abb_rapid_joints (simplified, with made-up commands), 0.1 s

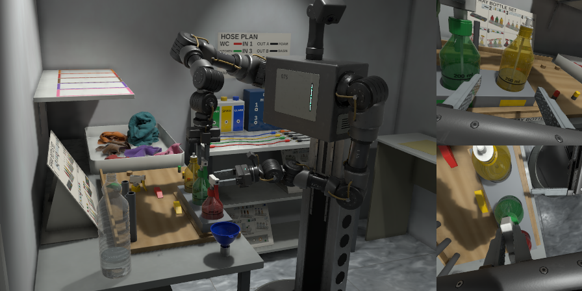R joints 110 9 -114 103 -65 14 113, 494 -75 213, 0 0 -100, -94 34 0, 14. L joints -8 -2 -64 107 35 -17 -16, 386 -128 107, 85 -51 -14, -51 -86 0, 88. Torso joints 803. Base. Camera 1287 1106 695, -56 -77 -29, -81 58 2
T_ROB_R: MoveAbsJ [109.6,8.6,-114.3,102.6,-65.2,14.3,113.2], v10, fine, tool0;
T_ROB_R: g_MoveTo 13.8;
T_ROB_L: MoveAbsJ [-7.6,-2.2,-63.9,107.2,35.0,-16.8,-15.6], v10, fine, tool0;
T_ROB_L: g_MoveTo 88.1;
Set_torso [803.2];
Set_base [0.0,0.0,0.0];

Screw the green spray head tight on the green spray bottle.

T_ROB_R: MoveAbsJ [109.8,8.5,-114.5,102.9,-64.9,14.4,110.0], v20, fine, tool0;
T_ROB_R: g_MoveTo 0.0;
T_ROB_L: MoveAbsJ [-7.6,-3.0,-64.3,106.4,34.7,-16.8,-15.8], v80, fine, tool0;
Set_base [-0.2,0.0,0.0];
